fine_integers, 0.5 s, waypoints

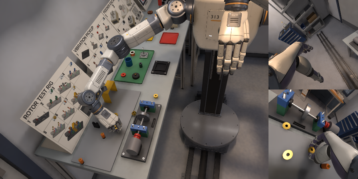R 559 -459 26, 0 0 -100, 26 96 0, 17, tips 15 30 124, 24 63 126, 6 61 125, -10 40 61, -21 40 55. L 508 -7 487, 0 0 -100, -100 0 0, 96, tips 15 12 123, 21 -106 124, 4 -106 125, -13 -107 122, -28 -104 102. Base. Camera 1068 -37 948, -61 -32 -73, -30 94 -16
55911,-45936,2623,4176,31120,66,1654,1546,3043,12388,2389,6267,12565,608,6127,12479,-969,4030,6116,-2065,3961,5514,50778,-680,48686,22212,-22214,-2,9600,1502,1198,12309,2112,-10565,12424,398,-10619,12530,-1256,-10691,12154,-2816,-10436,10223,0,0,0

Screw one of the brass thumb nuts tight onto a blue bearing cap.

56052,-42861,7696,-1393,31392,41,121,1627,4150,12087,2292,5457,12339,597,5577,12313,-1012,4163,5703,-2066,3982,5269,50774,-687,48688,22210,-22216,-7,9600,1502,1196,12309,2111,-10564,12424,398,-10617,12531,-1256,-10692,12153,-2815,-10435,10223,10,0,0
